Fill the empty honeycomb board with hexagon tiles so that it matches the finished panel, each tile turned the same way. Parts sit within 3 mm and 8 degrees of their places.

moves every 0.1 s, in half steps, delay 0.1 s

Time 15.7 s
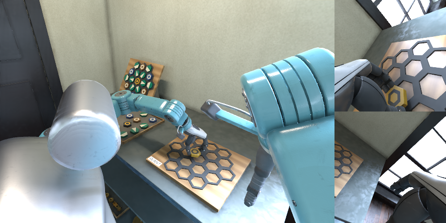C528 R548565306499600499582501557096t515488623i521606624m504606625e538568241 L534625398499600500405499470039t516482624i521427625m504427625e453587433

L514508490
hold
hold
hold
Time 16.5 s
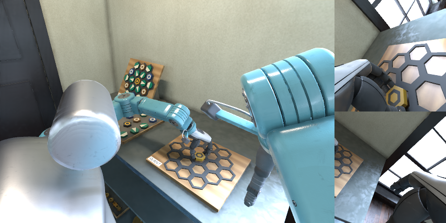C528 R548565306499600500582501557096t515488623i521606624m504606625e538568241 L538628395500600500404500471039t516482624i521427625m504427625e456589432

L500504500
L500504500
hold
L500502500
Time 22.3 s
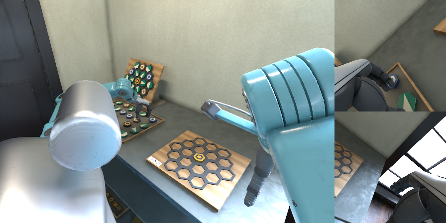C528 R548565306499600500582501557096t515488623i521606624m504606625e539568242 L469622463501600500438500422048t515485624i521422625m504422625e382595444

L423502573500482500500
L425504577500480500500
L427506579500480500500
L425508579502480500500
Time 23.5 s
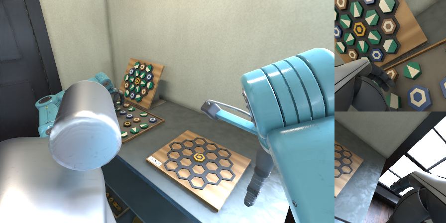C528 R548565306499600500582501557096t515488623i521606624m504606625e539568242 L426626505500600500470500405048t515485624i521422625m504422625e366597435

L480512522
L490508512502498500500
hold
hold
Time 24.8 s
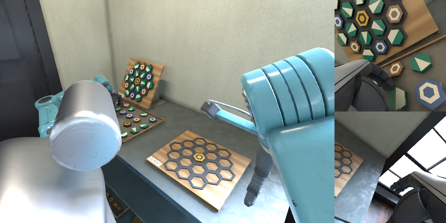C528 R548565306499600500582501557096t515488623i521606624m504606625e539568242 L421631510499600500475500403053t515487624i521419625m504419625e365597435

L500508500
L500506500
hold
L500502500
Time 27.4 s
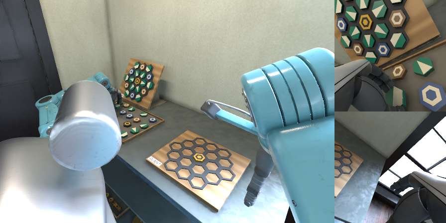C528 R548565306499600500582501557096t515488623i521606624m504606625e539568242 L422627509500600500474500403039t515480624i521426625m504426625e366597435

L542488470500510500500
L552490464500512500500
L560490459498514500500
L572490453498516500500
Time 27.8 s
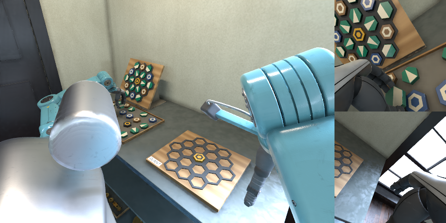C528 R548565306499600500582501557096t515488623i521606624m504606625e539568242 L431624503500600501468500405039t515480624i521426625m504426625e368597437

L582490447500518500500
L589492443500520500500
L589492439500522500500
L587494437500522500500
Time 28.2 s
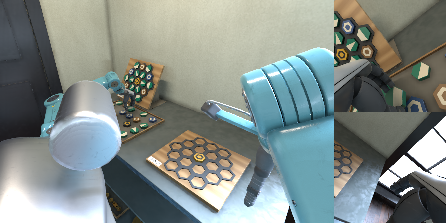C528 R548565306499600499582501557096t515488623i521606624m504606625e539568242 L448622492499600500456500410039t515480624i521426625m504426625e374596440

L585496437498520500500
L587496439498520498500e550492518
L589494439498522498500
L589494439500522500500
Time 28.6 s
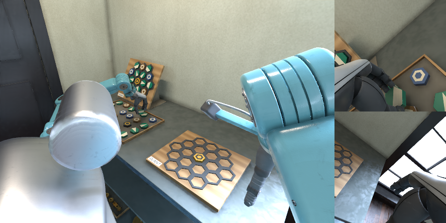C528 R548565306499600499582501557096t515488623i521606624m504606625e538568242 L467621479500600500442500419039t515480624i521426625m504426625e384596445

L589498439500520500500
L587498439500520500500e568494513
L585498437500520498500
L587498439500522498500
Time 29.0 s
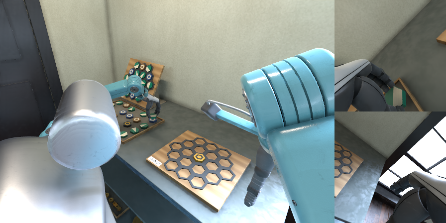C528 R548565306499600500582501557096t515488623i521606624m504606625e538568242 L486620465499600500430500429039t515480624i521426625m504426625e399595448

L589500439498522500500
L591504439498520500500e582494497
L593506439500520498500
L591504439500520498500
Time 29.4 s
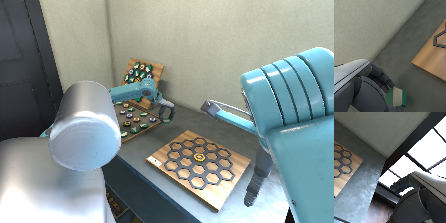C528 R548565306499600500582501557096t515488623i521606624m504606625e539569242 L505620452499600499420499440039t515480624i521426625m504426625e416594448

L589504439500522500500
L587508441500520500500
L583510443500520498500e572496473
L574510447500518498500
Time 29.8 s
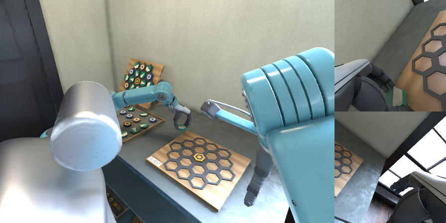C528 R548565306499600500582501557096t515488623i521606624m504606625e539569242 L524622439499600499412499453039t515480624i521426625m504426625e434594445

L566508453500516498500
L556512460500512498500
L546512468500510498500
L534512476502508498500
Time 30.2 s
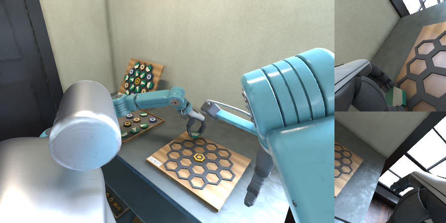C528 R548565306499600499582501557096t515488623i521606624m504606625e539568242 L539624429500600499407499464039t515480624i521426625m504426625e447594438

L524512482502506500500
L514508490500504500500
hold
hold
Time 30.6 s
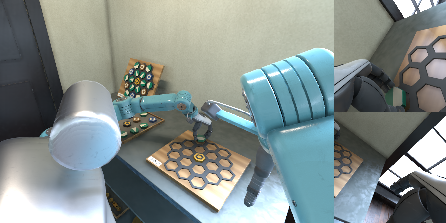C528 R548565306499600500582501557096t515488623i521606624m504606625e539568242 L545626425500600500405500469039t515480624i521426625m504426625e453595435

hold
hold
L498504502
L496506502
L496508500
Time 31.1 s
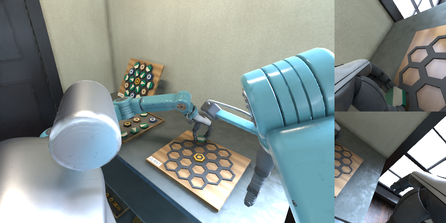C528 R548565306499600500582501557096t515488623i521606624m504606625e539568242 L544627425500600500405500469039t515480624i521426625m504426625e452595435

L496508500
L498508500t499488498i501508499
L500506500
L500506500
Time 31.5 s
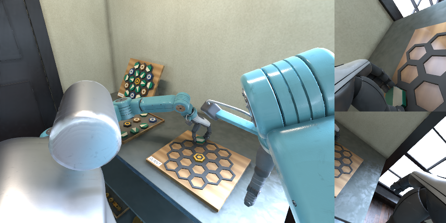C528 R548565306499600500582501557096t515488623i521606624m504606625e539568242 L544629425500600500405500469039t514480624i521426626m504426625e452596436

L500504500
L500504500
Lt502487497
L502504500
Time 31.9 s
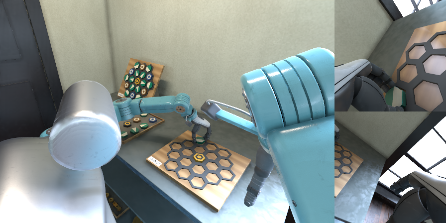C528 R548565306499600500582501557096t515488623i521606624m504606625e539568242 L544629425500600500405500469039t513480624i522427626m504426625e451597436

hold
hold
hold
hold
L500500500500496500500t502488498i499508498
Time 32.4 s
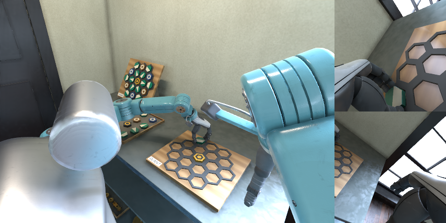C528 R548565306499600500582501557096t515488623i521606624m504606625e539568242 L544630425500600500405500469039t514480624i522426626m504425625e452597436

L500502500500492500500
hold
hold
hold
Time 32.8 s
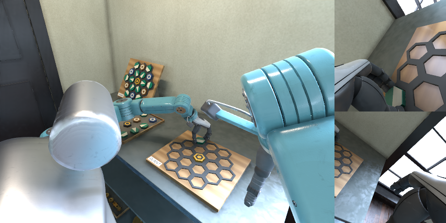C528 R548565306499600500582501557096t515488623i521606624m504606625e539568242 L544630425500600500406500466039t514480624i521426625m504425625e452597436

Lt501494499i500504499m500502499
Lt499500500i500501500m500501500
Lt500501500i500499500m500499500
Lt500502500i500499500m500498500
Lt500502500i500498500m500498500
Lt500502500i500498500m500498500
hold
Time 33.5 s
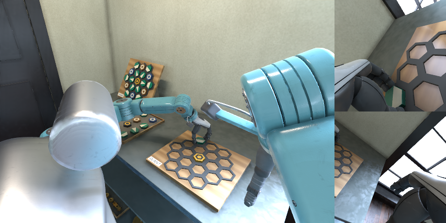C528 R548565306499600500582501557096t515488623i521606624m504606625e539568242 L544630425500600500406500466044t514482624i521424625m504423625e452597436

hold
Li500499500
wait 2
L500494500
L500488500
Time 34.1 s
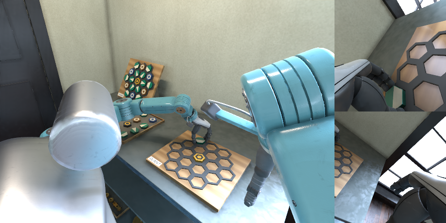C528 R548565306499600500582501557096t515488623i521606624m504606625e539568242 L544630425500600500406500466046t514483624i521422625m504422625e452597436

L500478498t501501500
L500474500e500480498
L494474504
L486478512
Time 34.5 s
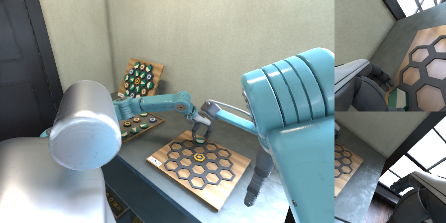C528 R548565306499600500582501557096t515488623i521606624m504606625e539568242 L544626425500600500406500466047t515484624i521422625m504422625e452594435

L476484522
L464488532
L452492542
L442494549
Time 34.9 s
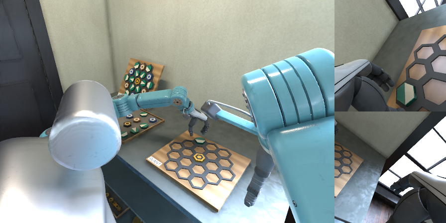C528 R548565306499600500582501557096t515488623i521606624m504606625e538568242 L539622429500600500406500466047t515484624i521422625m504422625e447593438

L431494557500500500500
L423494565e420502531
L421496569
L423498569
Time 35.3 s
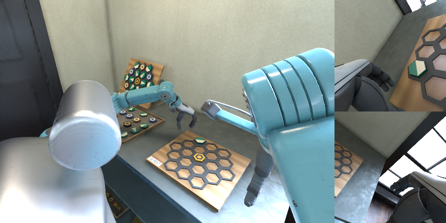C528 R548565306499600500582501557096t515488623i521606624m504606625e538568242 L524621441501600500406501466047t515484624i521422625m504422625e433594445

L423502567
L421502565
L421500565500502500500
L423502563e430500503
